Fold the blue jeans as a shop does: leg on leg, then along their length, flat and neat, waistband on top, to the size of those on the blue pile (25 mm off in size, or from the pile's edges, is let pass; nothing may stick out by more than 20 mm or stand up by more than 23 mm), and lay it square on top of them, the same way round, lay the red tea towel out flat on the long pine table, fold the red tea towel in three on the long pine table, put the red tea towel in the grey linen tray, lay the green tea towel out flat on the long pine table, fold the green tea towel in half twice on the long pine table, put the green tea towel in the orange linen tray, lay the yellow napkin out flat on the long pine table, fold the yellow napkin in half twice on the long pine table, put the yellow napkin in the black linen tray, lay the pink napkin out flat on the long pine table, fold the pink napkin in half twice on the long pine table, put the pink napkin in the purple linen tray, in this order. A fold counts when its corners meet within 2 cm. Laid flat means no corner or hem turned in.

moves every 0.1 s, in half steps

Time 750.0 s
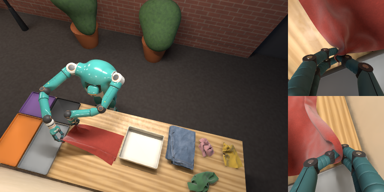C561 R336870336535574442459457420000t500502642i512501647m488503648e289829440 L349901387500600500430500429000t500509645i512496645m488498647e421844404

L515472491500514500500
L510482495500510500500
L506490497
hold
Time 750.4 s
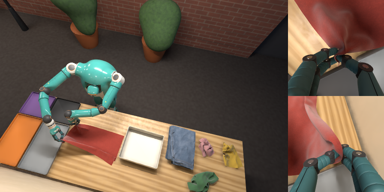C561 R336870336535574442459457419000t500502642i512501647m488503648e289829440 L351897386500600500425500433000t500509645i512496645m488498647e424841402

hold
hold
hold
hold
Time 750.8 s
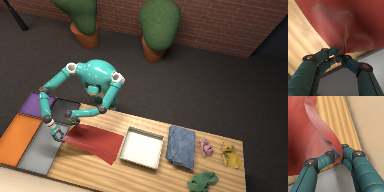C561 R336870336535574442459457419000t500502642i512501647m488503648e289829440 L351897386500600500425500433000t500509645i512496645m488498647e424841402

hold
hold
hold
hold
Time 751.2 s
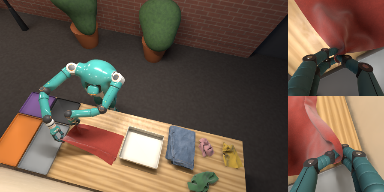C561 R336870336535574442459457419000t500502642i512501647m488503648e289829440 L351897386500600500425500433000t500509645i512496645m488498647e424841402

hold
hold
hold
hold
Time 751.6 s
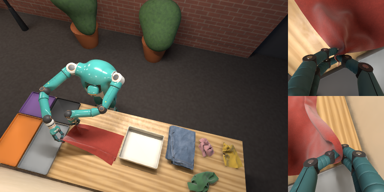C561 R336870336535574442459457419000t500502642i512501647m488503648e289829440 L351897386500600500425500433000t500509645i512496645m488498647e424841402

hold
hold
hold
hold
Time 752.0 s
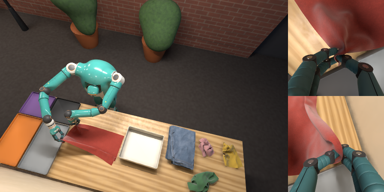C561 R336870336535574443459457419000t500502642i512501647m488503648e289829440 L351897386500600500425500433000t500509645i512496645m488498647e424841402

hold
hold
hold
hold
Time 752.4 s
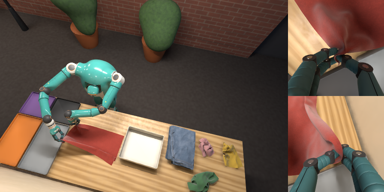C561 R336870336535574443459457419000t500502642i512501647m488503648e289829440 L351897386500600500425500433000t500509645i512496645m488498647e424841402

hold
hold
hold
hold
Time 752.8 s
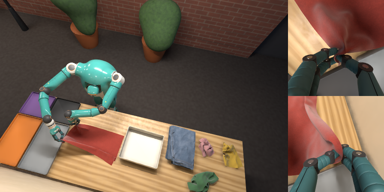C561 R336870336535574443459457419000t500502642i512501647m488503648e289829440 L351897386500600500425500433000t500509644i512496645m488498647e424841402

hold
hold
hold
hold
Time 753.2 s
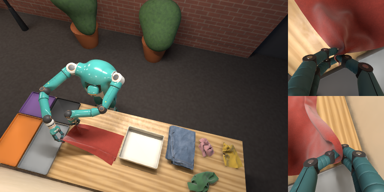C561 R336870336535574443459457419000t500502642i512501647m488503648e289829440 L351897386500600500425500433000t500509644i512496645m488498647e424841402

hold
hold
hold
hold
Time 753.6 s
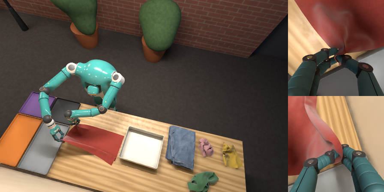C561 R336870336535574443459457419000t500502642i512501647m488503648e289829440 L351897386500600500425500433000t500509644i512496645m488498647e424841402

hold
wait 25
R498500500502502498500 L504496498500504500500
R496498502503508494500 L509492493500510500500
R494492503505514490500 L517486488498516500500
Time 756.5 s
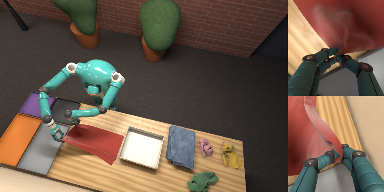C561 R336870336535574443457459420000t500502642i512501647m488503648e289829440 L352896386500600500423500436000t500508644i512496645m488498647e425841402

R490490505507518487500 L521478486496520500500
R489484507509522483500 L527472484496524500500
R489482507510526481500 L532468481496528500500
R487480507510528479500 L534466479496532500500
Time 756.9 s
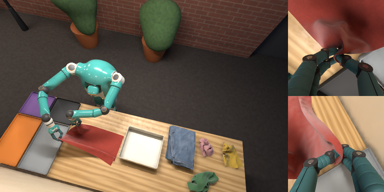C561 R333867338534574442440470426000t500502642i512501648m488503648e287827441 L357891382499600497413498451000t500508644i512496645m488498647e431838398

R489478509510528479500 L532466479496532500500
R487478511510528479500 L532466481496530502500
R487476511510528479500 L534464481496530502500
R489476511512528479500 L535462483496532500500
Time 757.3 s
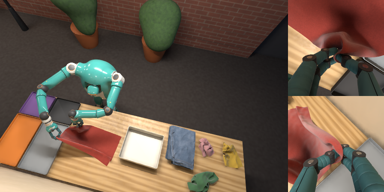C561 R331862340533573440422486439000t500502642i512502648m488502648e284825444 L365883378497600494404495473000t500508644i512496645m488498647e439834395

R491476511512528479500 L535462483496532500500
R493476513512528479500 L533464485496532500500
R495478514512528481500 L533466487498530500500t500477487
R495474514510528481500 L533462489496530500500e536488495
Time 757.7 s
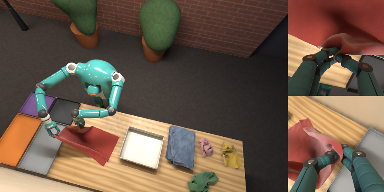C561 R329857343532574440410504457000t500502641i512502648m488503648e282822446 L372875375495600492400494496000t500508644i512496645m488498647e447829393

R497472514510528479500 L533458487496532500500
R495472514510528479500 L533458489496532502500
R497472514512528479500 L533460489496530502500
R499470514514526479500 L535460489494528499500
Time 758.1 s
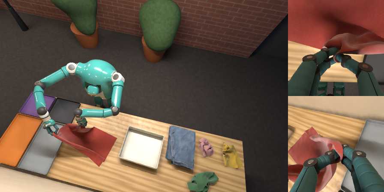C561 R328851346530574440405521477000t500502641i512502648m488502648e280819448 L379866372491599490402493520000t500508644i512496646m488498648e456826392

R501470514514524477500 L535456491494526497500
R501468516514524477500 L535452493494526497500
R502466518514524477500 L535452491494526499500e536462501
R502462518514522477500 L535450491492526499500e539452505
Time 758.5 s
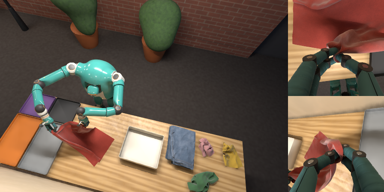C561 R328844349533575442408539498000t500502641i512502648m488502648e279816450 L387856370491599487408496539000t500508644i512496646m488498648e463819392

R502460520516522474500 L535448489492524497500e535456505
R504458522516524474500 L533446491492524497500
R504464524514522477500 L530454495494524497500
R503474514509512487500 L518468498496516498500
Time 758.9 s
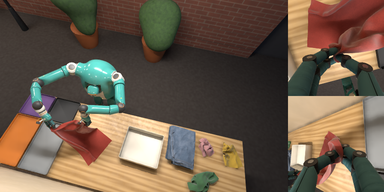C561 R329835354537574444417554517000t500502641i512503648m488502648e277812452 L394845368490598483417501556000t500508644i512496646m488498648e469811393

R501492506504504496500
hold
L500502498
hold
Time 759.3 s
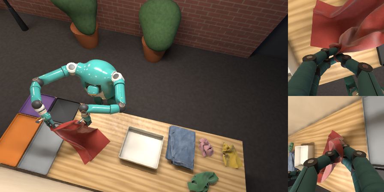C561 R329834355537575445419555520000t500502641i512503648m488502648e277812452 L395844368489598482418502558000t500508644i512496646m488498647e470810393

hold
hold
hold
hold
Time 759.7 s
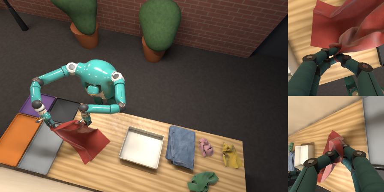C561 R329834355537575445419555520000t500502641i512503648m488502648e277812452 L395844368490598482418502558000t500508644i512496646m488498647e470810393

hold
hold
hold
R501482510507510489500 L514478499496510500500
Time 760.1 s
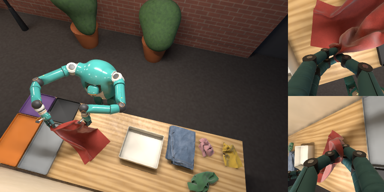C561 R329834355537575445419555520000t500502641i512503648m488502648e277812452 L395844368490598482418502558000t500508644i512496646m488498647e470810393

R504466520512520479500 L528456496494522499500e529458513
R504454528514524477500 L534442495492526497500e534448517
R505454530516524476500 L534440493492524497500
R504454526516522474500 L529444491494524499500
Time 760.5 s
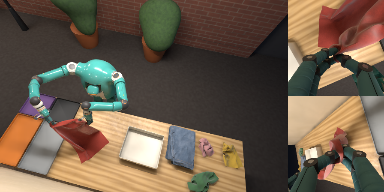C561 R330826360540574446433564538000t500502641i512503648m488502648e276808455 L401833367488597479429507570000t500508644i512496646m488498647e476802396

R504452522516522474500 L527444492494526499500
R502452524516524476500 L526446494492526497500e519468514
R504454526514524477500 L522448496492526497500e520460516
R506456526514522477500 L516450497492524497500e513466515
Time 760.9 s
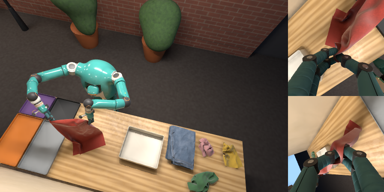C561 R331815365545572447454569555000t500502641i512503648m488502648e275804457 L407821365485596476445512582000t500508644i512496646m488498647e481795399

R506458526516522476500 L512450495492524499500
R504456524518520476500 L508446495492522501500
R504458524522520478500 L506448499490520501500
R506458524524518478500 L506450501488520501500
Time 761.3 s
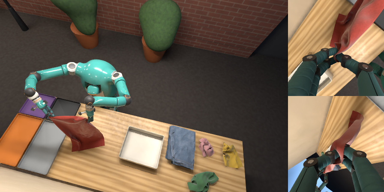C561 R332806371549571449476567570000t500502641i512503648m488502648e275800459 L409810365481594473459518589000t500508644i512496646m488498647e482791401

R506458526524518478500 L508452503490520501500
R506458522522518480500 L508454503490518503500
R506458520522518480500 L507450505490518503500
R506458522524518478500 L509450507490518503500e512474517
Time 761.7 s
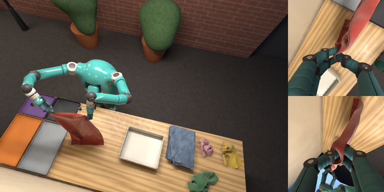C561 R334797376553571454496556583000t500502641i512503648m488502648e276796459 L410799365475592469472524593000t500508644i512496646m488498647e483787403

R504458526524518478500 L509452509490518503500e516468521
R504458526522518478500 L507452509490520503500e514474519
R504458526522520480500 L507454509490520503500
R506456524524520480500 L507454509488518501500
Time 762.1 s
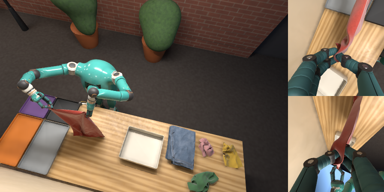C561 R335788381559570459516540590000t500502641i512503648m488502648e277792461 L412788367469589466485531594000t500508644i512496646m488498647e486782407

R508456523524518478500 L509454511488518501500
R506458524522518478500 L507454511490520503500
R504458526522518480500 L505456510490518503500
R504462522520516482500 L505460510492516503500
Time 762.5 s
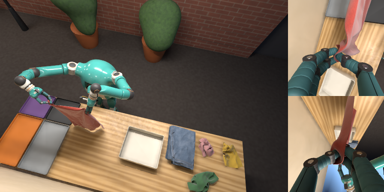C561 R336778387564567462534520592000t500502641i512503648m488502648e278788462 L413779369463585463497538592000t500508644i512496646m488498647e487779409

R504470518517512484500 L505466510492514501500
R503478512513510487500 L505474506494510501500
R499484508509508491500 L502482502496506500500
R498492504 L500490502
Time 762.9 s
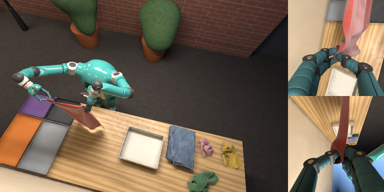C561 R337773390567564464542507590000t500502641i512503648m488502648e278786463 L414773371459583463505542590000t500508644i512496646m488498647e487778409

L500496500500502500500
hold
hold
hold
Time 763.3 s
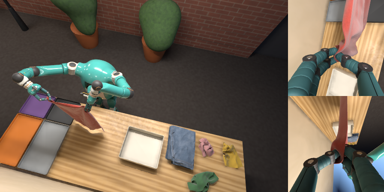C561 R337773390567564464542507590000t500502641i512503648m488502648e278786463 L414772371459583463505542590000t500508644i512496646m488498647e486778409

hold
hold
hold
hold
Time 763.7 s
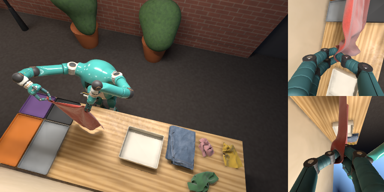C561 R337773390567564464542507590000t500502641i512503648m488502648e278786463 L413772371459583463505542590000t500508644i512496646m488498647e486778409

hold
hold
hold
hold
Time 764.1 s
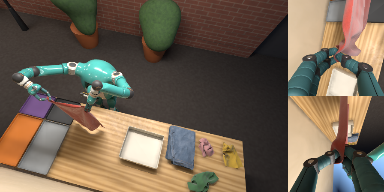C561 R337773390567564464542507590000t500502641i512503648m488502648e278786463 L414772371459583463505542590000t500508644i512496646m488498647e486778409

hold
hold
hold
hold
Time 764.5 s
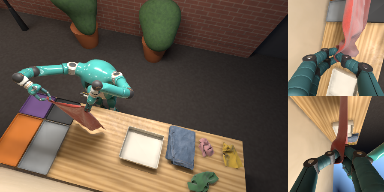C561 R337773390567564464542507590000t500502641i512503648m488502648e278786463 L414772371459583463505542590000t500508644i512496646m488498647e486778409

hold
hold
hold
hold
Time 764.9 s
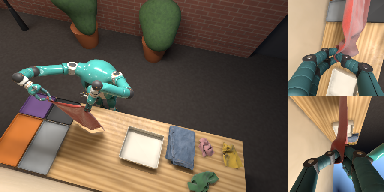C561 R337773390567564464542507590000t500502641i512503648m488502648e278786463 L414772371459583463505542590000t500508644i512496646m488498647e486778409

hold
hold
hold
hold
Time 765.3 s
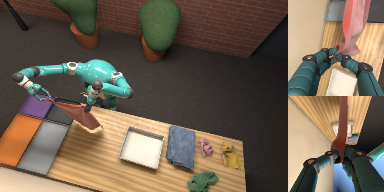C561 R337773390567564464542507590000t500502641i512503648m488502648e278786463 L414772371459583463505542590000t500508644i512496646m488498647e486778409

hold
hold
hold
hold
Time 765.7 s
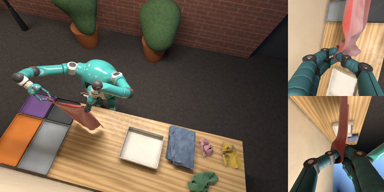C561 R337773390567564464542507590000t500502641i512503648m488502648e278786463 L414772371459583463505542590000t500508644i512496646m488498647e486778409

hold
hold
hold
hold
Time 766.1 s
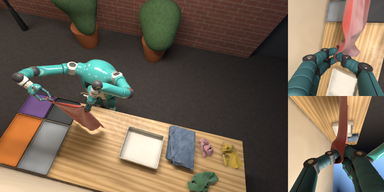C561 R337773390567564464542507590000t500502641i512503648m488502648e278786463 L414772371459583463505542590000t500508644i512496646m488498647e486778409

hold
hold
hold
hold
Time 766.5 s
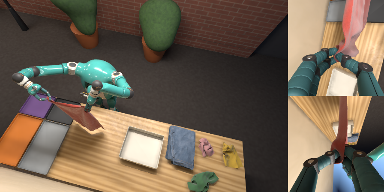C561 R337773390567564464542507590000t500502641i512503648m488502648e278786463 L414772371459583463505542590000t500508644i512496646m488498647e486778409

L502500500
L504500500
L508498499
L510498499
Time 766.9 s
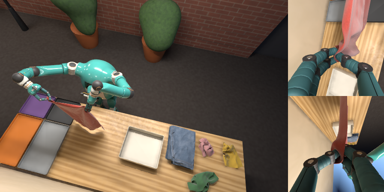C561 R337773390567564464542507590000t500502641i512503648m488502648e278786463 L414772371459583463505542590000t500508644i512496646m488498647e487778410

L512498499
L512500499
L512502497
L512502497
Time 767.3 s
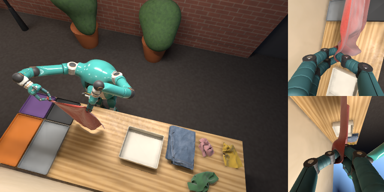C561 R337773390567564464542507590000t500502641i512504648m488502648e279786462 L417772371459583463505542590000t500508644i512495646m488498647e488778410

R500500500 L496498500
L492498503
hold
hold
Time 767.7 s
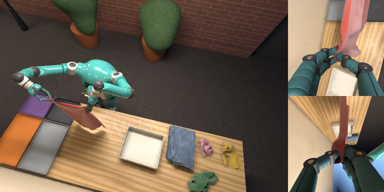C561 R337773390567564464542507590000t500502641i512504648m488502648e279786462 L416772371459583463505542590000t500508644i512495646m488498647e488778410

hold
hold
hold
hold
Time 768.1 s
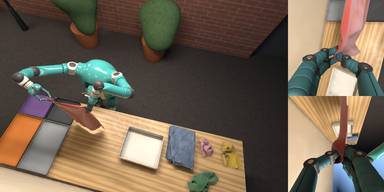C561 R337773390567564464542507590000t500502641i512504648m488502648e279786462 L416772371459583463505542590000t500508644i512495646m488498647e488778410

hold
hold
hold
hold
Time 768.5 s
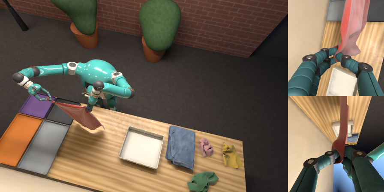C561 R337773390567564464542507590000t500502641i512504648m488502648e279786462 L416772371459583463505542590000t500508644i512495646m488498647e488778410

hold
hold
hold
hold
hold
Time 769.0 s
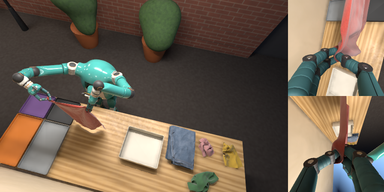C561 R337773390567564464542507590000t500502641i512504648m488502648e279786462 L416772371459583463505542590000t500508644i512495646m488498647e488778410

hold
hold
hold
hold
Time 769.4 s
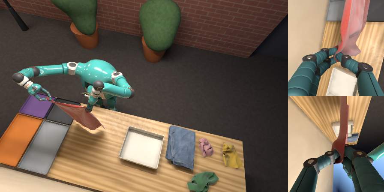C561 R337773390567564464542507590000t500502641i512504648m488502648e279786462 L416772371459583463505542590000t500508644i512495646m488498647e488778410

hold
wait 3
B496501500
B488505500
R500498504 B477509500
